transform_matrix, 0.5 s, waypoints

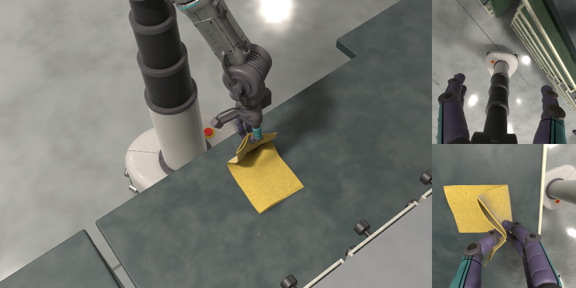R 288 -380 958, 0 0 -100, -68 73 0, 0, tips 0 -5 97, 8 3 98, -8 2 98. L 276 -9 1087, 0 0 -100, 0 -100 0, 83, tips 0 50 96, 8 -49 97, -8 -49 97. Camera 372 -890 1692, -16 55 -82, 98 17 -8
right matrix: -0.730 -0.683 0.001 0.288 -0.683 0.730 -0.003 -0.380 0.001 -0.003 -1.000 0.958; gripper: 0.000; thumb: 0.000 -0.005 0.097; index: 0.008 0.003 0.098; middle: -0.008 0.002 0.098
left matrix: 1.000 0.000 0.000 0.276 0.000 -1.000 0.001 -0.009 0.000 -0.001 -1.000 1.087; gripper: 0.083; thumb: 0.000 0.050 0.096; index: 0.008 -0.049 0.097; middle: -0.008 -0.049 0.097

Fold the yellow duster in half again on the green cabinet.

right matrix: -0.730 -0.683 0.004 0.285 -0.683 0.730 -0.016 -0.377 0.008 -0.014 -1.000 0.958; thumb: 0.000 0.005 0.092; index: 0.008 -0.004 0.094; middle: -0.008 -0.007 0.094
left matrix: 1.000 0.000 0.000 0.276 0.000 -1.000 0.000 -0.009 0.000 0.000 -1.000 1.087
